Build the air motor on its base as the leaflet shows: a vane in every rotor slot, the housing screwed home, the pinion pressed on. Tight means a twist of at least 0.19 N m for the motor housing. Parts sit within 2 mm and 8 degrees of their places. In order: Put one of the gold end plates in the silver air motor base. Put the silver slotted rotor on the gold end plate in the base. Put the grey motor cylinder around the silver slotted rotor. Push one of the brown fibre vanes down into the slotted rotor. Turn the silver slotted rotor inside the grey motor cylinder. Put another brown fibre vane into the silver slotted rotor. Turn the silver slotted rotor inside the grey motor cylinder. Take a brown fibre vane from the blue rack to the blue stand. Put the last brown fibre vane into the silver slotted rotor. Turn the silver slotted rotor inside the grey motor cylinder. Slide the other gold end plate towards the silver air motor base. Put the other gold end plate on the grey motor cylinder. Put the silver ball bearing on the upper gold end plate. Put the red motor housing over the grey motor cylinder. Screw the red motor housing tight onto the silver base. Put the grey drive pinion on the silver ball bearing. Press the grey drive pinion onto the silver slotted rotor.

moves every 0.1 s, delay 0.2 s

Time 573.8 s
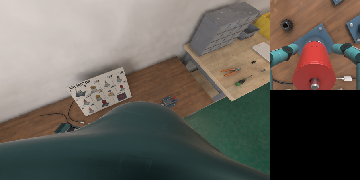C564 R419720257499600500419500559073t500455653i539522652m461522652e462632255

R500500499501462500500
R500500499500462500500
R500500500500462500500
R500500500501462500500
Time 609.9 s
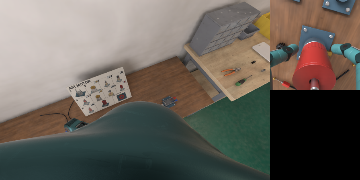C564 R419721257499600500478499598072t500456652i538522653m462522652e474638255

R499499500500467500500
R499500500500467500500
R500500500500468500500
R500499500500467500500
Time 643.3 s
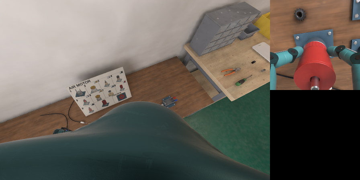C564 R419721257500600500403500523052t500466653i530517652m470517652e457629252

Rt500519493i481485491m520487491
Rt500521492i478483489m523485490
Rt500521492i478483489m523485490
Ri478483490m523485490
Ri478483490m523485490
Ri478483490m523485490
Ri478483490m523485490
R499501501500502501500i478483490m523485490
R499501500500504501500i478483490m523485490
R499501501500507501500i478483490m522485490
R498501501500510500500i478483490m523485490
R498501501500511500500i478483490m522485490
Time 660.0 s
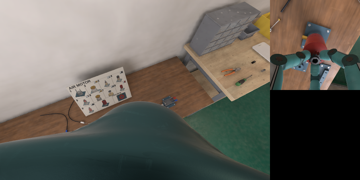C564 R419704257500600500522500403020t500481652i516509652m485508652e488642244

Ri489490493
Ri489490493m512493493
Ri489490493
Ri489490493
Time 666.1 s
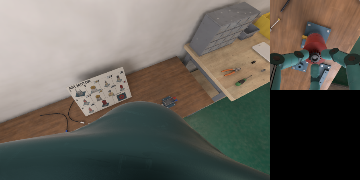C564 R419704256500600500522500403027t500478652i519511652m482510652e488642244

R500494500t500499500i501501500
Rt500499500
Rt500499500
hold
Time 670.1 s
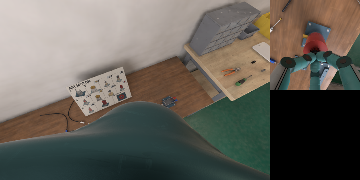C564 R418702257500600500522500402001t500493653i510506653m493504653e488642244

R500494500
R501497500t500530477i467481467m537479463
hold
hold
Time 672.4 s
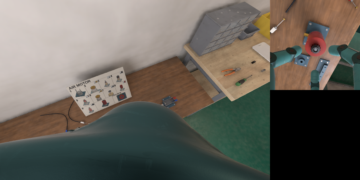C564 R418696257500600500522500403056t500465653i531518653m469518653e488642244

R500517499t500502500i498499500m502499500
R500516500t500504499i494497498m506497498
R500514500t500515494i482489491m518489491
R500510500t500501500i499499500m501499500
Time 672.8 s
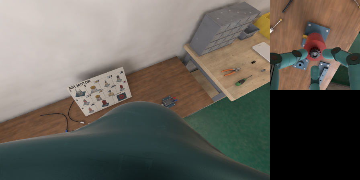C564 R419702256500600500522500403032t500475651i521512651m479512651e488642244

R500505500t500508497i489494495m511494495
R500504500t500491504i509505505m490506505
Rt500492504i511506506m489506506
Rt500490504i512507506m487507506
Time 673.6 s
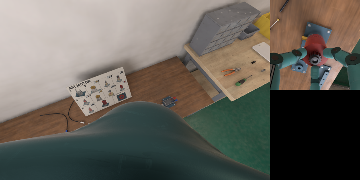C564 R419706256500600500522500403037t500473653i523513653m477513653e488642244

hold
Rt500506500m506497500
R500500500t500505500i495497500m505497500
Rt500499500m505497500
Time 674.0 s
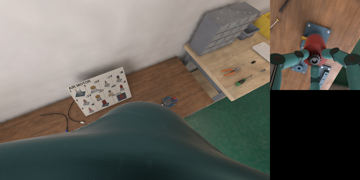C564 R419707256500600500522500403027t500479652i519511653m481511653e488642244

Rt500502499i499499499m502499499
Rt500507497i493496496m508496496
Rt500513495i488493493m513492493
Rt500515493i484490491m517490490
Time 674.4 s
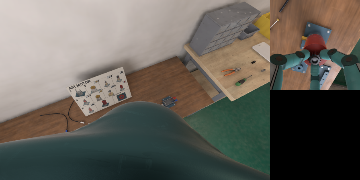C564 R419706256500600500522500403023t500480653i517510653m484509653e488642244

hold
Rt500513494
hold
Rm515491491
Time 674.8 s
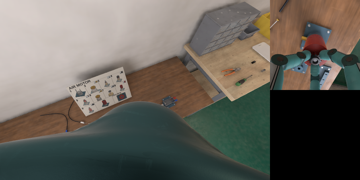C564 R419707256500600500522500403020t500482652i516509652m485509652e488642244

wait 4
R500499500
hold
hold
hold
R500498500
hold
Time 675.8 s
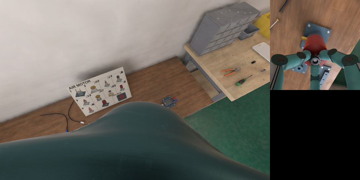C564 R419707256500600500522500403020t500482652i516509652m485509652e488642244

R499497500
R499496500
R499495500
R499495500
Ri484490491
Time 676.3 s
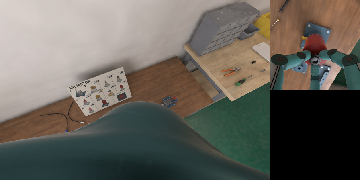C564 R419706256500600500522500402020t500482652i516510652m485509652e488642244

hold
Rt500512494i486490492m513492493
Ri486490492
Ri486490492
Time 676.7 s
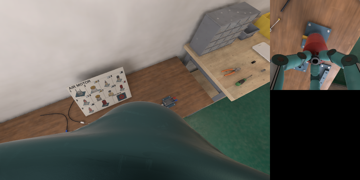C564 R418705256500600500522500403016t500483652i515509651m487508651e488642244

Ri486490492
R501500500i486490492
Ri486490492
Ri486490492
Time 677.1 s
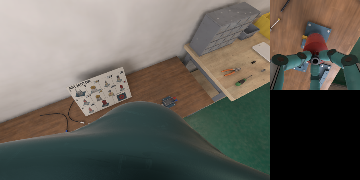C564 R418705256500600500522500403016t500484652i515509651m487508651e488642244

Ri486490492
Ri486490492
Ri486489492
R500501500i486489492
R500502500i486489492
R500502500i486489491
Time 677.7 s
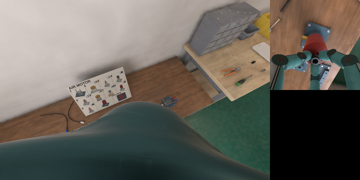C564 R419705256500600500522500403016t500484652i515509651m487508651e488642244

R500502500i486489491
R500502500i486489491m513492493
R500502500i486489491
Ri486489492
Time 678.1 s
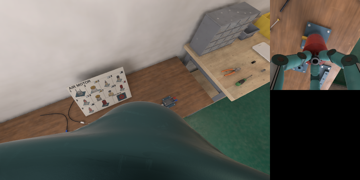C564 R419706256500600500522500403016t500484652i515509651m487508651e488642244

Ri486489492
Ri486489492
Ri486489491
Ri486489491
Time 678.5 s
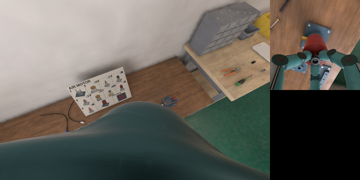C564 R419706256500600500522500403016t500484652i515509652m487508651e488642244

Ri486489491m513492493
Ri486489491m513492493
R500501500i486489491m513492493
Ri486489491
Ri487489491m513492493
Ri487488491m513492493
Ri487488492m513492493
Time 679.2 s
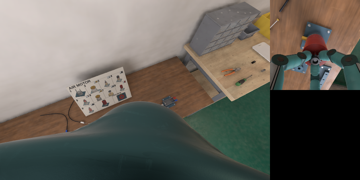C564 R419707256500600500522500403016t500484652i515509651m487508652e488642244

Ri487488492m513492493
Ri487488492m513492493
R500501500t501520489i477483483m522487485
Rt501530481i466477471m533480472
R500502500t501531480i465477469m534480471
R500503500t501530480i465477469m534480471
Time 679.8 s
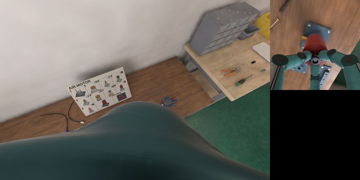C564 R419707256500600500522500403016t500484652i515509651m487508652e488642244

R500504500t501530480i465477469
R500506500t501530480i465477469
R501507500t501530480i465477468
R501509500t501529480i466477469
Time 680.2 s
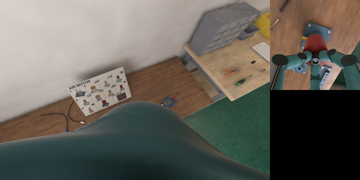C564 R418707257500600500522500402015t500485651i515508651m488507651e488642244

R501510500t501529480i466477469
Ri464479470m535480469
hold
hold
R500509500t500525485i469482477m530483476
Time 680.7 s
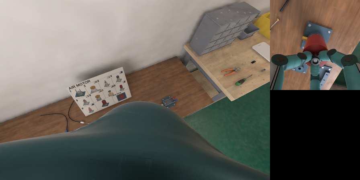C564 R417707257499600500522501402015t500485651i515508651m488507651e487642244

R500507500t500522488i473484481m527485480
R501505500t500520490i475486484m524486483
R501503500t500518491i477487486m522487485
R501502500t500517492i479488487m520488487
R501500501t500516492i480488488m519489487
R501499501t500515492i481489488m519489488
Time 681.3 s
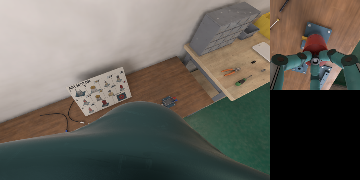C564 R418707257500600500522500402015t500484651i515509651m487507651e488642244

R501498501t500514493i483490490m516491490
R500498500
R500498500
hold
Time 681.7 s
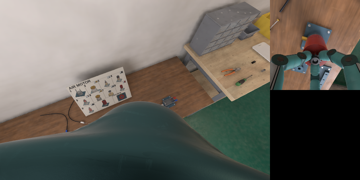C564 R419706257500600500522500403016t500484652i515509651m487507651e488642244

hold
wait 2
R500501500
hold
R500501499
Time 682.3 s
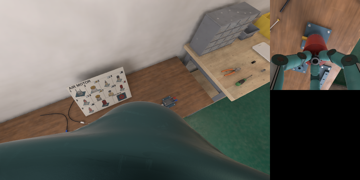C564 R419706257500600500522500403016t500484652i515509651m487507651e488642244

R500501499
R500502500
hold
R500501500
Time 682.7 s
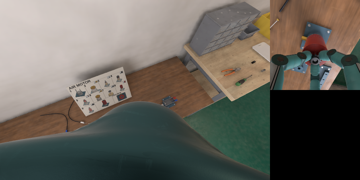C564 R419707256500600500522500403016t500484652i515509651m487507651e488642244

R500502500
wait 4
Rt500507497i491495496m508495496
R500501500t500499500i499500500m501500500
R500500500i501500500m499500500
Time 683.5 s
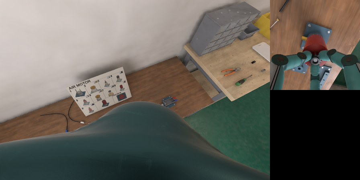C564 R418707257500600500522500402016t500484651i515509651m487507651e488642244

Rt500499500i501501500m499501500
R500500500t500499500i502501500m498501500
R500499500t500497500i502501500m498501500
R500498500i502501500m498501500
R500497500m497501500
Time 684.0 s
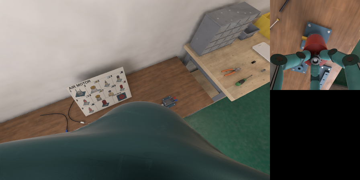C564 R419707256500600500522500403021t500482652i517510652m485509652e488642244

Rt500498500m497502500
hold
Ri501501500
Rm499501501
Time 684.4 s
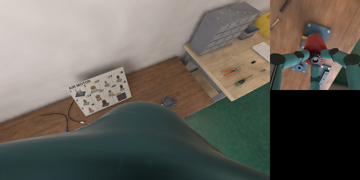C564 R419706256500600500522500402026t500479652i519511652m482510652e488642244

Rt500501501i499499501m501499501
Rt500504501i497498501m503498501
Rm505497500
Rt500505500i495497500m505497500
Rt500501499i499500499m505497499
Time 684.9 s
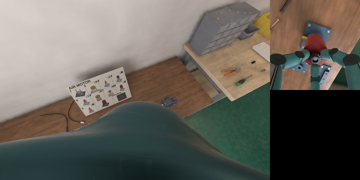C564 R419706256500600500522500403025t500480653i518511653m482510653e488642244

Rt500504498i495497498m504498498
Rt500508496i490494495m509495495
Rt500509496i488493494m510494494
hold
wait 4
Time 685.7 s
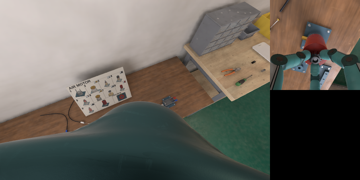C564 R419706256500600500522500403020t500481652i517510653m485508652e488642244

hold
R500499500
hold
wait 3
R500500500
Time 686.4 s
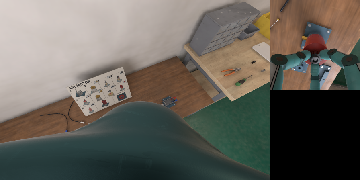C564 R419706256500600500522500403020t500481652i517510653m485508652e488642244

R500501500
R500502500
R500502500
R500503500
Rt500510496i488492494m511493494
R500504500t500511496i486491493m512493494
Rt500511495i486491492m513492493
Ri486491492
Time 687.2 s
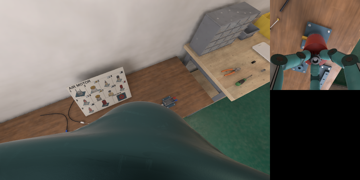C564 R418707257500600500522500403020t500482652i517510652m486508652e488642244

Ri486491492
Ri486491493
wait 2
R500503500
R500502500
R500501500i486490493
R500500500i486490493
R500499500i486490493
R500498500i486490492
R500498500t500508497i490492495m509495496
R500498500i490492495
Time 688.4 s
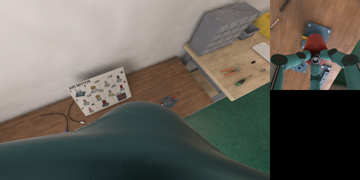C564 R418706256500600500522500403020t500482652i517510652m486508652e488642244

R500498500i489492495m510494495
R501497500t500510496i488491494m511493494
Rt500511495i487490493m513493493
Ri486490492m514492492
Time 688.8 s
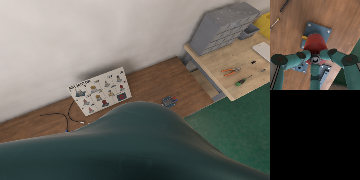C564 R418706256500600500522500403020t500482653i517510653m485508652e488642244

Ri486490492
Ri486490492
Ri486490492
R500499500i486490492
R500500500i486490492
R500501500t500510496i488491493m511494494
R500502500t500508497i490492495m509495496
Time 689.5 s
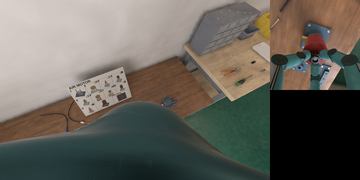C564 R419706256500600500522500403020t500482652i517510653m486508652e488642244

R500502500i490492495
Ri490492495
Rt500509496i489491494m511494494
Rt500510495i488490493m512493493
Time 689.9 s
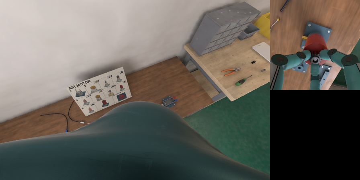C564 R418706257500600500522500403020t500482653i517510653m485508652e488642244

Rt500511495i486490492m513492493
Ri486489492
Rt500508496i490492494m510494495
Rt500503499i496497499m503498499
R501500500t500499500i501500500m499500500
Rt500499500i501501500m499501500
Rt500498500i501501500m499501500
R500499500t500498500i502501500m498501500
R501497500t500494500i505503500m494503500
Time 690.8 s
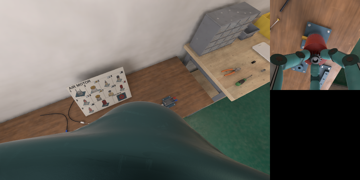C564 R418706256500600500522500403023t500480653i518511653m484509653e488642244

R500494500t500490500i509505500m489506500
R500491501t500486500i512507500m486508500
R500487501t500483500i514508500m485509500
R500485500i511506500m488507500
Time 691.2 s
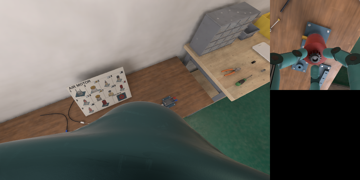C564 R419705256500600500522500403039t500472653i525514653m477514653e488642244

R500484500
R500483500
R500486500
R500491500
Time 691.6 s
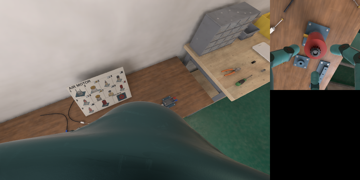C564 R419698257500600500522500403069t500457653i537521653m463521653e489643244

R500496500
hold
hold
R500501500t500503500i497498500m503498500
